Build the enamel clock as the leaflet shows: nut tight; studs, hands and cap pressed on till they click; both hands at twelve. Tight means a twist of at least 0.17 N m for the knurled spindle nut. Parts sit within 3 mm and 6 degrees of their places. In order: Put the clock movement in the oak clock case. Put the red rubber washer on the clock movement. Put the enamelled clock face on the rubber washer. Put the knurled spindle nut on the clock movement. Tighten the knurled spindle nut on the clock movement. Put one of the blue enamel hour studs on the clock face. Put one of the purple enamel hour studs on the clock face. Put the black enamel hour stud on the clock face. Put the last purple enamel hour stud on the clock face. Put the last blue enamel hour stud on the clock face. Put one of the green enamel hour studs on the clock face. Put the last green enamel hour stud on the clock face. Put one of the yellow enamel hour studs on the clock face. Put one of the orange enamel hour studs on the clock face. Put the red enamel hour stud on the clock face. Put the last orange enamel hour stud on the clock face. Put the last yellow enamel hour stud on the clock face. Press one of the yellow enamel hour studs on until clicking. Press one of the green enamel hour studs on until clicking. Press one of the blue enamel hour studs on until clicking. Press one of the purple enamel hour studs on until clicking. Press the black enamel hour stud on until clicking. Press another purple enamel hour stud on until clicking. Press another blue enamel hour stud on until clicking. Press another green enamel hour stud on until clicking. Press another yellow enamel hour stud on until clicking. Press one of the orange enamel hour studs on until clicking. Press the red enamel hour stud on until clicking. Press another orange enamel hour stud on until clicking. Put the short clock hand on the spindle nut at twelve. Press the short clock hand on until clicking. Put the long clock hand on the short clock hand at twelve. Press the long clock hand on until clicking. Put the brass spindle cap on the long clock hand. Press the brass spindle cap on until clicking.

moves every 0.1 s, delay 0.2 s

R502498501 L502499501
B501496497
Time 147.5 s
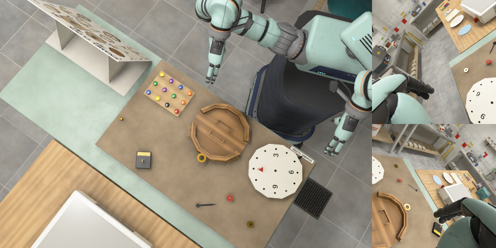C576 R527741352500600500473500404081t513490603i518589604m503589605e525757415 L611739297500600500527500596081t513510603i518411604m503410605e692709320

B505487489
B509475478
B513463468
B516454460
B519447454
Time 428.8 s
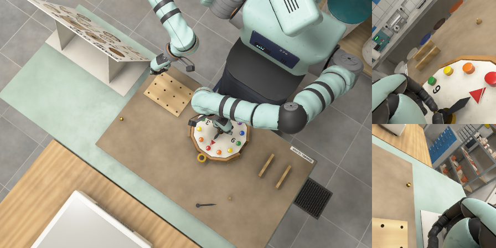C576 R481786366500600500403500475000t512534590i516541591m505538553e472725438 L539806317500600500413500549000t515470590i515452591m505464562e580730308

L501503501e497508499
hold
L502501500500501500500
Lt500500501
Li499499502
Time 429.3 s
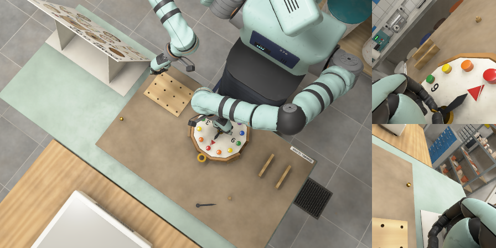C576 R481786366500600500403500475000t512534590i516541591m505538553e472725438 L539808317500600500413500549000t515470590i516452591m505464562e580732308

Li499498502
hold
L502499500t500503501i499494502
L502491498500501500500t499510501i498487501
L500483493500503500500t499515502i498484501
L495487476500512500500t499509501i499492499
L489496459500522500500t500503499i500499499
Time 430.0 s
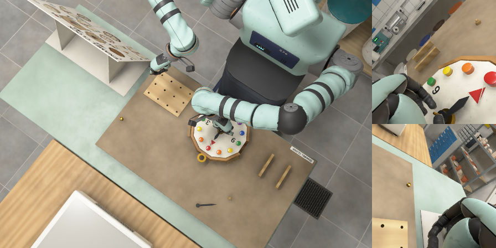C576 R481786366500600500403500475000t512534590i516541591m505538553e472725438 L539804316500600500414500551012t514478591i514442592m505464562e581729308

L485501451500526500500
L484503449500526501500i500502500
L486504450499527501500
L488504452499527501500
L487503453499527501500
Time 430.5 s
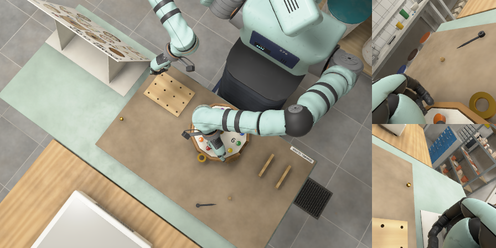C576 R481786366500600500403500475000t512534590i516541591m505538553e472725438 L531805293501600501441500581016t514481590i514441591m505464562e584728306

L485502452500527501500
L484502452500527501500
L485502452499527502500
L486504452499527502500
L487505454499526501500
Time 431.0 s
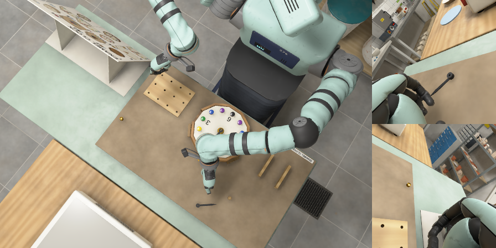C576 R481786366500600500403500475000t512534590i516541591m505538553e472725438 L523807267501600501488499599016t514481590i514441592m505464562e589734299

L490504462499520501500
L494503474499514502500
L497501487499508502500
hold
hold
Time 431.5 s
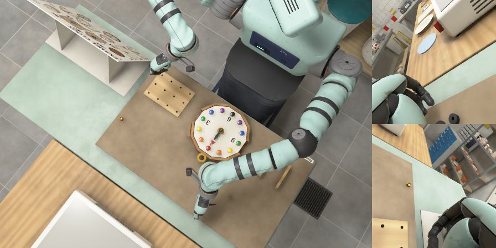C576 R481786366500600500403500475000t512534590i516541591m505538553e473725438 L517810247501600500525500597016t514481590i514441592m505464562e592744294

hold
L502506501500500500500
L502513501
L502517502
L502518502
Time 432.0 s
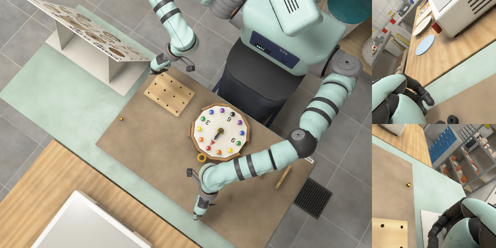C576 R481786366500600500403500475000t512534590i516541591m505538553e473725438 L517812247500600500526500597016t514481590i514441592m505464562e592746293

L502514502
L502509502
L502504502
hold
L502499501
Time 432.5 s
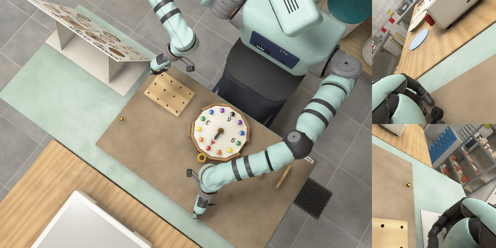C576 R481786366500600500403500475000t512534590i516541591m505538553e473725438 L517820247500600500526500597016t514481590i514441591m505464562e591751293

hold
Lt500498500i500503500
Lt500496500i500505500
hold
Lt500497500i500505500
Lt500498500i500505500
Lt500498500
Lt500498500i500505500
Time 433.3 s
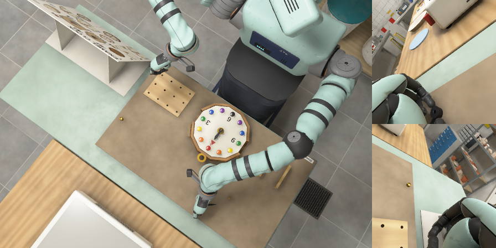C576 R481786366500600500403500475000t512534590i516541591m505538553e473725438 L517820247500600500526500597010t514477590i514445591m505464562e591751293

Lt500497500i500505500
Lt500497500
Lt500501500i500501500
Lt500499498i500502498
Lt501496497i501504497m500500497
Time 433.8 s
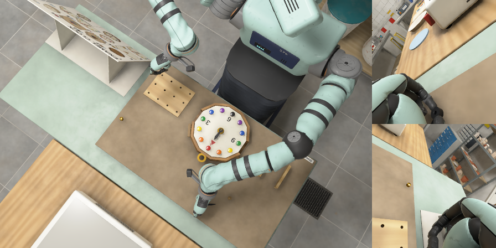C576 R481786366500600500403500475000t512534590i516541591m505538553e472725438 L517820247500600500526500597004t514474591i515450592m505464562e591751293

Lt501494497i501505497
Lt501495498
Li501506498m500500497
hold
Lt500495498m500500497
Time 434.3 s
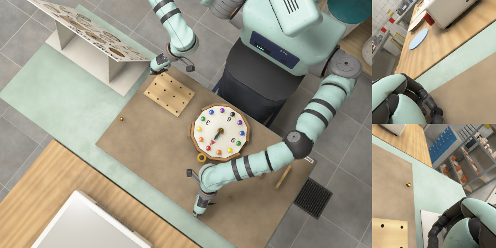C576 R481786366500600500403500475000t512534590i516541591m505538553e473725438 L517820248500600500526500597004t515474590i515451591m505463559e591751293

L502497501t500494498m500500497
L502490501
L503483501500497500500
L511484502500487500500m500499498
L521488502500477500500
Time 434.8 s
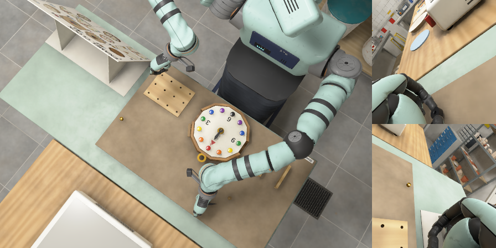C576 R481786366500600500403500475000t512534590i516541591m505538553e472725438 L517817248500600500525500597004t514474590i515451591m506463555e591750293

L527494502500471500500
L529497502500469500500
L529499502500468500500
L528500501500468499500
L529500501501468499500e496507502
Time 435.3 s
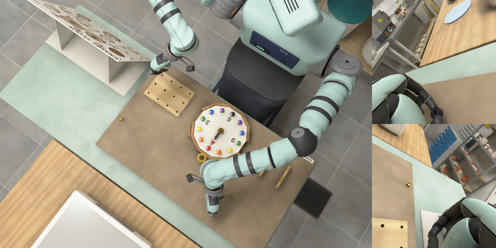C576 R481786366500600500403500475000t512534590i516541591m505538553e473725438 L530814249499600500473500596004t514473590i515451591m506462553e591743294

L529498501501468500500e498507500
L529497501500468499500
L529497501500469499500
L529498502500469499500
L531499502500468499500
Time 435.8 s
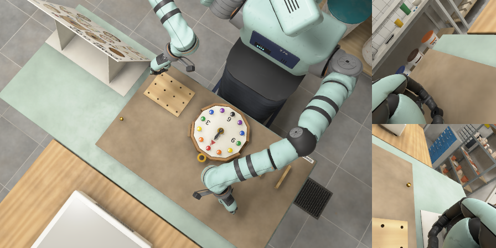C576 R481786366500600500403500475000t512534590i516541591m505538553e473725438 L545813249499600500423499564004t514473590i515452591m506462553e591744294

L531499502500468500500
L530499501500468499500
L530500502501468499500
L528502503501470500500
L523506502500476500500
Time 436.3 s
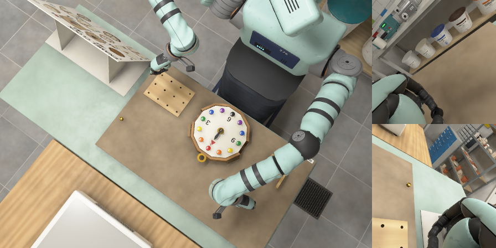C576 R481786366500600500403500475000t512534590i516541591m505538553e473725438 L560814250500600500400500510004t514473590i515452591m506462553e595746291

L516510501500484499500
L509512501500492499500
L503510500
L501506501
hold
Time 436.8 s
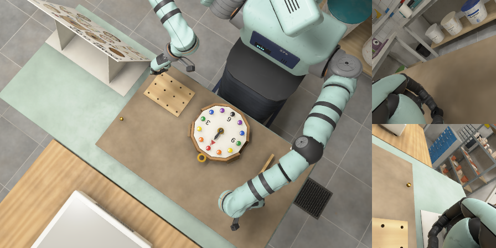C576 R481786366500600500403500475000t512534590i516541591m505538553e473725438 L566819250500600500401500483004t514473590i515452591m506462553e597749289

hold
hold
Lt501497499i501503498
Lt500499500i500501500
Lt500501500i500499500
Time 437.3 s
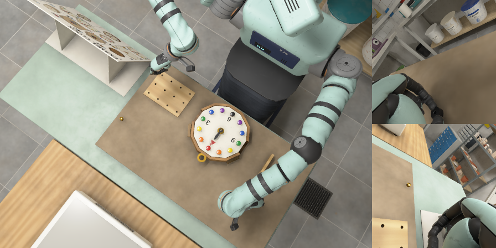C576 R481786366500600500403500475000t512534590i516541591m505538553e473725438 L566820250500600500401500484004t514474590i515451591m506462553e597751289

Lt500502500i500498500
Lt500503500i500498500
Lt500503500i500497500
Lt499506500i498492500m500501503
Lt500504500i499492500m500501506
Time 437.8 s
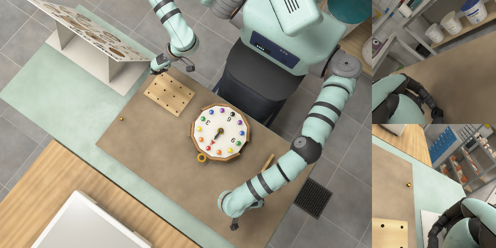C576 R481786366500600500403500475000t512534590i516541591m505538553e473725438 L566820250500600500401500484009t514477590i515449592m506462553e597751289

Lt500502500m500501506
Li500498500m500500505
L502493501500502500500m500500504
L502484500500505500500
L502482500500512501500
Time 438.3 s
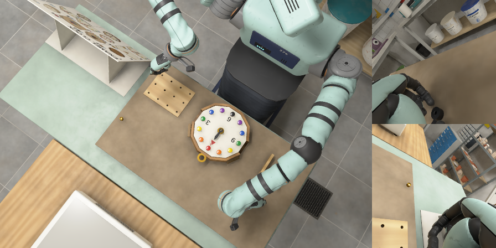C576 R481786366500600500403500475000t512534590i516541591m505538553e473725438 L566819250501600500401501485015t514480590i514441592m506464561e597750289

L503489501500523500500
L502494501500531500500
L501496501501533500500
L501496501501533500500
L501496500500532500500e520489495
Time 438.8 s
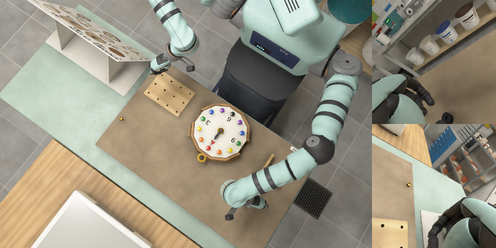C576 R481786366500600500403500475000t512534590i516541591m505538553e473725438 L566814250500600500403500523015t514480590i514441592m506464562e602741288

L501495500500532501500
L501496500500533500500
L501496501500533500500
L502496501500533500500
L502496500500532501500
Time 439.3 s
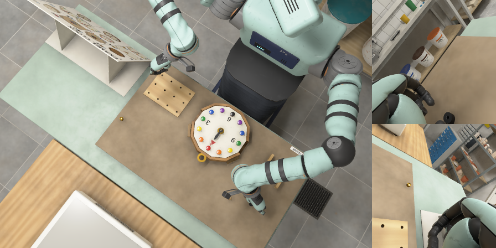C576 R481786366500600500403500475000t512534590i516541591m505538553e473726438 L566813249501600500435501576015t514480590i514441592m506464562e613734285

L502496499501532501500
L502497500501533500500
L502497500500533500500
L502497499500532501500
L501496500500532501500
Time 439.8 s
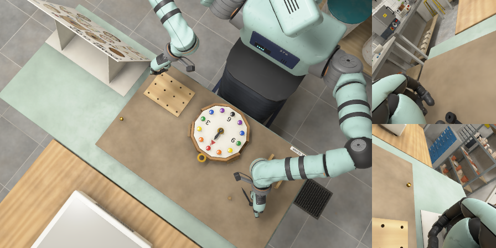C576 R481786366500600500403500475000t512534590i516541591m505538553e472726438 L567811249501600500493500600015t514480590i514441592m506464562e628730284

L501496500500533500500
L501497499501533500500
L502497499501530501500
L502497499500526501500
L501497499500519501500
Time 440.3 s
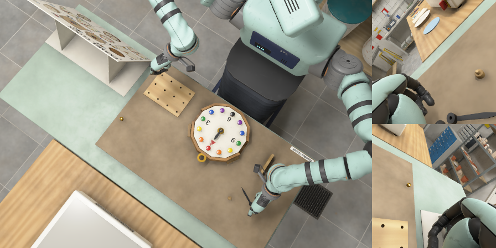C576 R481786366500600500403500475000t512534590i516541591m505538553e472726438 L567810249501600500557500582015t514480590i514441592m506464562e645731283

L501498500
hold
hold
hold
L501498501500500500500
L501502501
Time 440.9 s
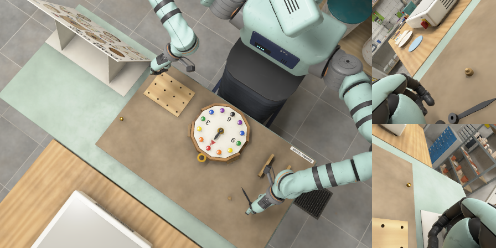C576 R481786366500600500403500475000t512534590i516541591m505538553e472726438 L567810248500600500570500571015t514480590i514441592m506464562e647732284

L500509501
L498514501
L497517501501500500500
L498515500
L500510501
L501505501
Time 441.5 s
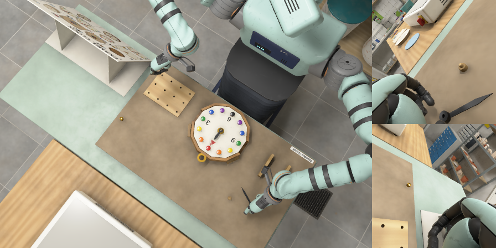C576 R481786366500600500403500475000t512534590i516541591m505538553e472726438 L566817248500600501570499571015t514480590i514441592m506464562e644736282

hold
hold
hold
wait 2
L500499501
hold
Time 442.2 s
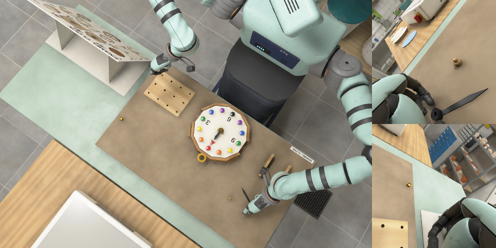C576 R481786366500600500403500475000t512534590i516541591m505538553e472726438 L566819248500600501570499571015t514480590i514441592m506464562e644737282

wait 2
Lt500495500i500505500
hold
Li501505500
Li501505500
Li501505500
Lt500498500i500505500
Lt500497500i500505500
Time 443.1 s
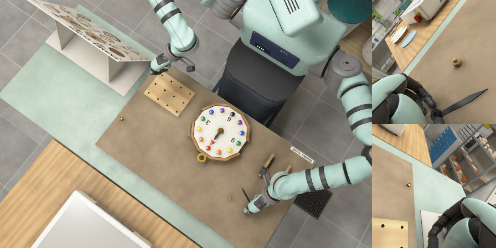C576 R481786366500600500403500475000t512534590i516541591m505538553e472726438 L566819248500600501570499571007t514475590i515448592m506464562e644737282

Lt501500500i500501499
Lt501499499i501502498
Lt501497498i501504497m500500498
Lt500495497i501506497m500500497
Lt500495498
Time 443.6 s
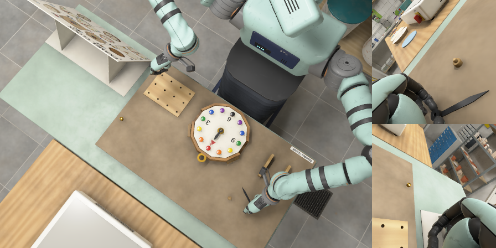C576 R481786366500600500403500475000t512534590i516541591m505538553e472726438 L566819248500600501570499571005t515475590i516451591m506464562e644737282

Lt500494498i501506498m500500497
Lm500500497
hold
Li501506497m500500497
hold
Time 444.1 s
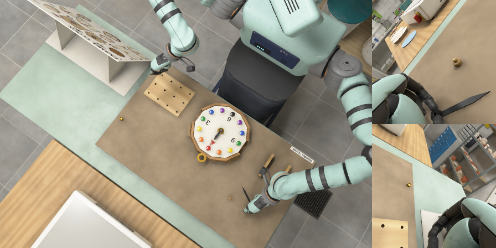C576 R481786366500600500403500475000t512534590i516541591m505538553e473726438 L566819248500600501570499571004t514474590i516452592m506464558e644737282

L500493502500498500500
L500483505500496500500m500499498
L497481515500489499500
L492485528500478499500
L488489536499470500500e470487502
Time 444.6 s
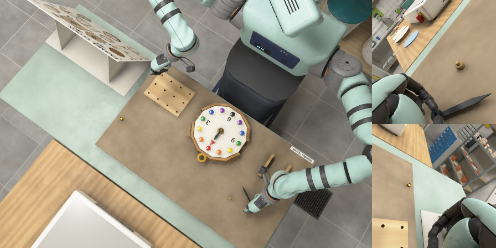C576 R481786366500600500403500475000t512534590i516541591m505538553e472726438 L565816249500600501568499573004t514474590i516452592m506463554e645735282

L486490538499468500500e459486504
L486490538500467499500
L486491540500467499500
L486491540500468499500
L487491538500468499500t501493498i501507497m500500499
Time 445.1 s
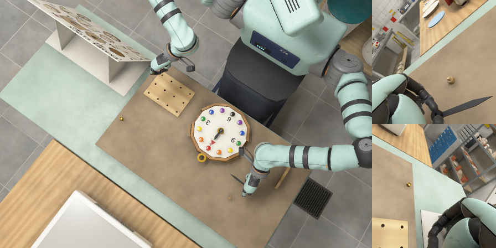C576 R481786366500600500403500475000t512534590i516541591m505538553e472725438 L559810267500600501522499598004t514474590i516452592m506463553e629728284

L487491537500467500500
L486491538500467500500
L485491538500468499500
L485492537501468499500
L485492536501468500500
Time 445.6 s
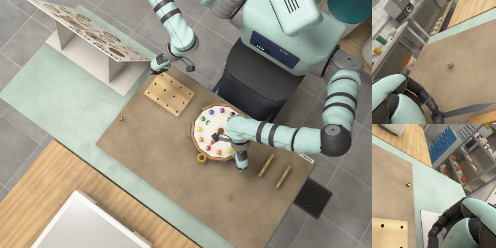C576 R481786366500600500403500475000t512534590i516541591m505538553e473725438 L551806287499600500461500592004t514474591i515453592m506463552e605725292

L486492536500468500500
L487492536500468500500
L488491537500468500500t501492496i501505498
L491494531500474500500
L494500520501483500500
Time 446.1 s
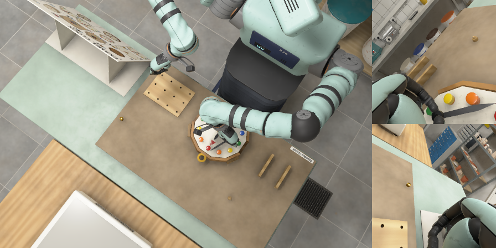C576 R481786366500600500403500475000t512534590i516541591m505538553e472725438 L542802308500600500415500553003t514474591i516454591m506463552e587728303

L497503510501491500500
L500502503500496501500
hold
hold
hold
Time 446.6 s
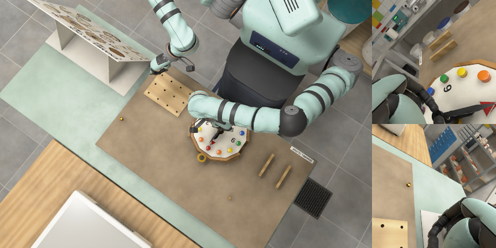C576 R481786366500600500403500475000t512534590i516541591m505538553e472725438 L538802317500600500403500525003t514474591i516453592m506463552e581733307

hold
hold
hold
hold
L504501499500493500500
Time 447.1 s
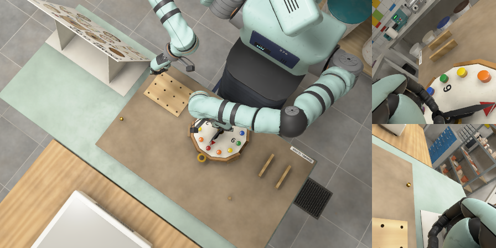C576 R481786366500600500403500475000t512534590i516541591m505538553e473725438 L539802317500600500403500525003t514474591i516453592m506463552e581733306

L505504498500487500500
L504503498500490500500
L503503498
L503503498
L504503498e501506497
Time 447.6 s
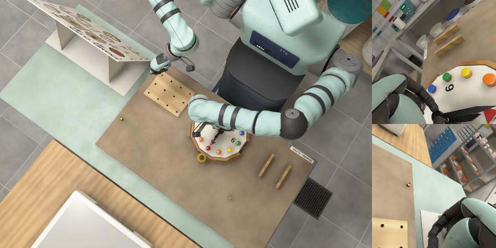C576 R481786366500600500403500475000t512534590i516541591m505538553e472725438 L539803317500600500401500513004t514474591i516453592m506463552e582735305

hold
L503503499
L502503500
hold
L502503499
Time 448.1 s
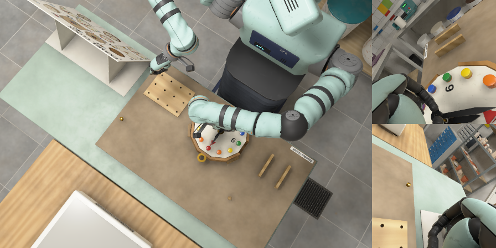C576 R481786366500600500403500475000t512534590i516541591m505538553e472725437 L539803317499600500401499513004t514474590i516453592m506463552e582736304

L503504499
hold
L503505499
hold
hold
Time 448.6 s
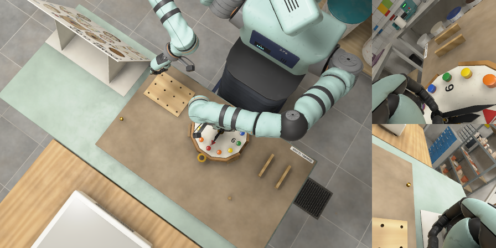C576 R481786366500600500403500475000t512534590i516541591m505538553e472725437 L539803317499600500401499513004t514474589i516452592m506463552e582736304

hold
L503502499
L503500499
L502498499
L502497500
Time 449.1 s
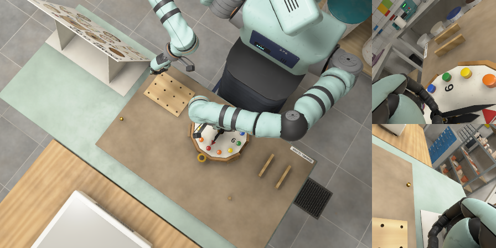C576 R481786366500600500403500475000t512534590i516541591m505538553e472725437 L540803317499600500401499513004t514473589i515452593m506463552e583736304

hold
hold
hold
hold
L500499500500497500500
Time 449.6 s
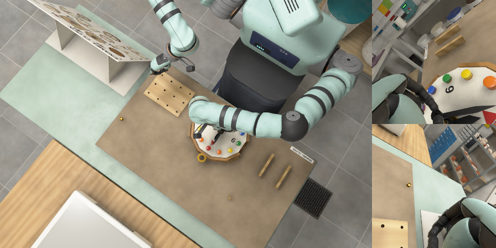C576 R481786366500600500403500475000t512534590i516541591m505538553e473725438 L540803316500600500401500513004t514473590i515452593m506463552e583735304

L500499501500494500500t501494497i501508495
L501499501
L502500500
hold
hold
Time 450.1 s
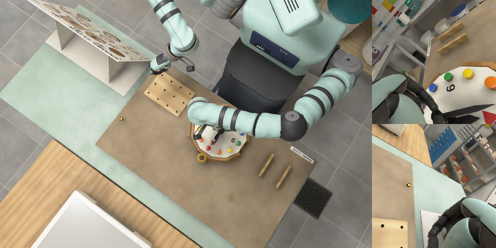C576 R481786366500600500403500475000t512534590i516541591m505538553e473725438 L539803316500600500400500508004t514474590i515452593m506463552e582736304

L501500501
hold
L501500500
L500500500
hold
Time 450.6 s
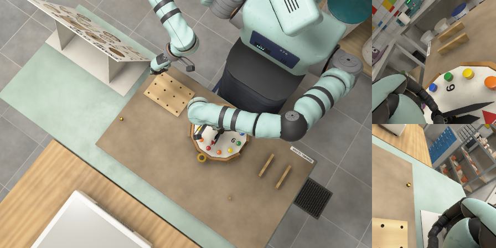C576 R481786366500600500403500475000t512534590i516541591m505538553e472725438 L539803316500600500400500508004t515474590i515452593m506463552e582736304

L501499500
hold
hold
L502499500
hold
L502500501
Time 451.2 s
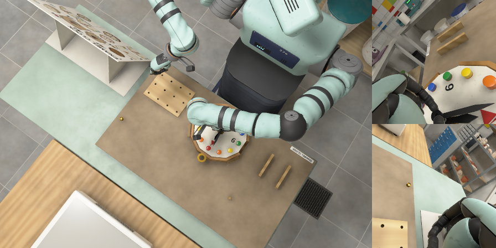C576 R481786366500600500403500475000t512534590i516541591m505538553e473725438 L539803316500600500400500508004t515474590i515452593m506463552e582736304

L501500502
L501500501
hold
L502500501
hold
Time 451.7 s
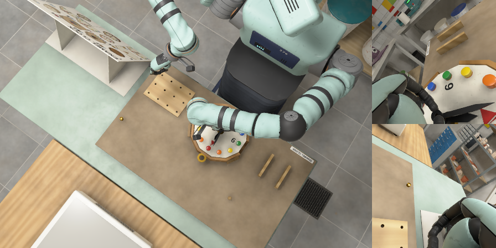C576 R481786366500600500403500475000t512534590i516541591m505538553e473725438 L539804317500600500400500508004t515474590i515452593m506463552e582737304

hold
hold
hold
L501501500t500495498i501506496
L501503499t500498500i500502499
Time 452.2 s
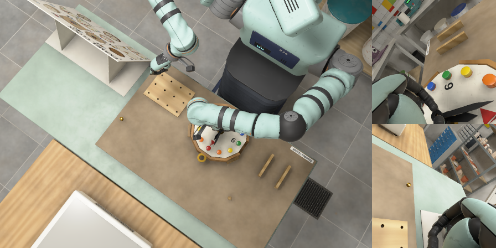C576 R481786366500600500403500475000t512534590i516541591m505538553e472725438 L539804317500600500400500508004t515474590i515452593m506463552e582737304

L501503499t500501500i500499500
Lt501502500i500499500
Lt501503500i500498500
Lt500503500i500497500
L502498501t499506500i499493500m500500502
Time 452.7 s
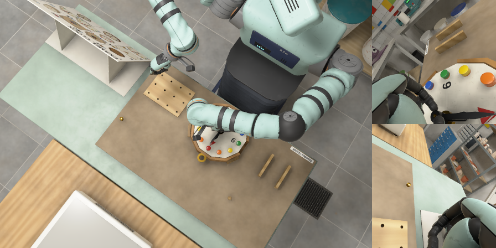C576 R481786366500600500403500475000t512534590i516541591m505538553e472725438 L539805316500600500400500508006t515475590i515451592m506463552e581738304

Lt499506500i499491499m500501505
Lt499503500
Lm500500505
L500499499t500499500m500500505
L496499495500506500500
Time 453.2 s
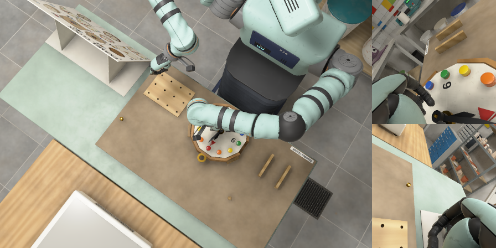C576 R481786366500600500403500475000t512534590i516541591m505538553e473725438 L539805316500600500400500508016t514481590i514441592m506463557e582738304

L491499491500513500500m500500503
L488502488500513500500
L488505486500510501500
L490506488500506501500
L492506490
